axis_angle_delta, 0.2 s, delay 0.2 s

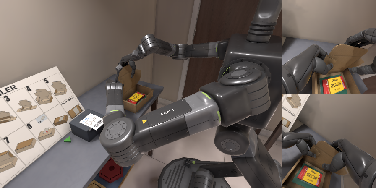R 542 -20 990, 14 0 -99, 99 -2 14, 55, tips 15 12 125, 21 82 125, 4 83 125, -12 79 121, -27 82 109. L 562 19 928, -3 -87 -49, -100 0 4, 2, tips 15 -35 123, 21 -52 125, 3 -53 125, -12 -54 120, -27 -54 109. Base. Camera 97 631 1364, 40 -74 -55, -88 -48 1

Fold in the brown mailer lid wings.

right position: -1.0 0.9 1.0; rotation: 0.00 -0.73 -0.69 2.1; gripper: 9.6; thumb: 0.0 -2.5 -0.2; index: 0.0 2.4 -0.1; middle: 0.0 2.4 0.1; ring: 0.0 2.8 0.0; little: -0.1 2.0 -0.6
left position: -0.1 0.0 -0.4; rotation: 0.50 0.81 0.30 0.6; gripper: 0.0; thumb: 0.4 -3.1 -1.5; index: -0.1 2.1 -1.1; middle: 0.2 1.1 -0.6; ring: -0.1 0.1 -0.1; little: 0.1 0.1 0.0
base: 0.0 0.0 0.0
